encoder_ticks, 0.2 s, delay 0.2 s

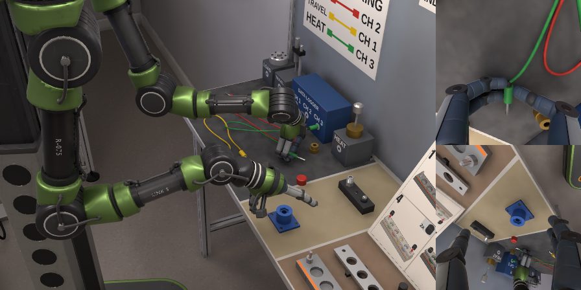R joints -11 -18 123 -11 -43 -142, 490 -128 111, 40 30 -87, -90 31 -31, 126, tips 0 -75 146, 12 74 147, -12 74 147. L joints -10 10 84 -35 -74 -117, 567 194 1, 0 -1 -100, 66 75 -1, 9, tips 0 15 129, 12 -10 131, -12 -14 131. Torso joints 708. Base. Camera 315 -1042 989, 2 80 -60, 100 -4 -2
1927,1843,3446,1922,1554,437,126,0,-75,146,12,74,147,-12,74,147,1932,2161,3008,1655,1206,712,9,0,15,129,12,-10,131,-12,-14,131,708,0,0,2048

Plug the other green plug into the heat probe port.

1927,1843,3447,1922,1554,437,126,0,-75,146,12,74,147,-12,74,147,1931,2160,3028,1658,1189,702,0,0,10,127,12,-9,129,-12,-10,130,708,0,0,2048
